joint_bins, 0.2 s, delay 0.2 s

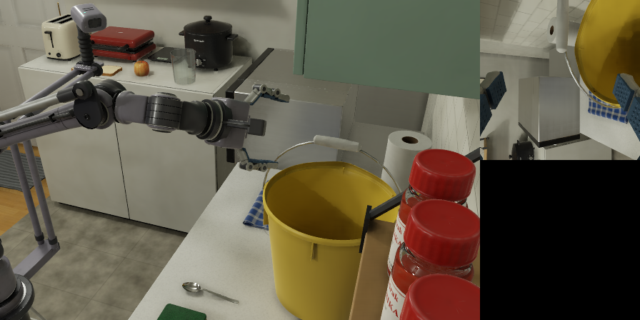R joints -3 21 68 61 54 2, 610 194 435, 56 73 -39, -1 -47 -88, 106. Camera 794 -533 822, -29 81 -51, 94 34 0

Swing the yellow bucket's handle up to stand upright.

done
